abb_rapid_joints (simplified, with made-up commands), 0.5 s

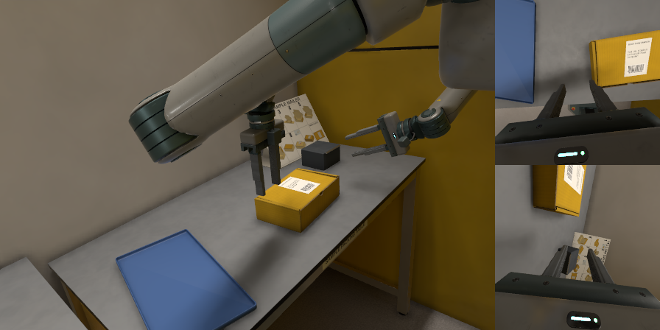R joints 39 54 -104 121 -45 -67 18, 517 -228 153, 91 18 -38, 37 8 93, 50. L joints 55 39 -78 114 61 -90 82, 502 178 172, 0 0 -100, 20 -98 0, 60. Torso joints 925. Base. Camera -135 725 584, 74 -56 -38, -64 -76 -12
T_ROB_R: MoveAbsJ [38.9,53.9,-103.7,120.6,-44.9,-66.8,18.4], v10, fine, tool0;
T_ROB_R: g_MoveTo 50.5;
T_ROB_L: MoveAbsJ [55.3,39.4,-78.0,113.5,61.3,-90.4,82.4], v10, fine, tool0;
T_ROB_L: g_MoveTo 60.3;
Set_torso [924.6];
Set_base [0.0,0.0,0.0];

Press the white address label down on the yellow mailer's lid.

T_ROB_R: MoveAbsJ [38.9,53.9,-103.7,120.6,-44.8,-66.8,18.3], v10, fine, tool0;
T_ROB_L: MoveAbsJ [55.3,39.6,-78.0,113.4,61.6,-90.5,82.2], v10, fine, tool0;
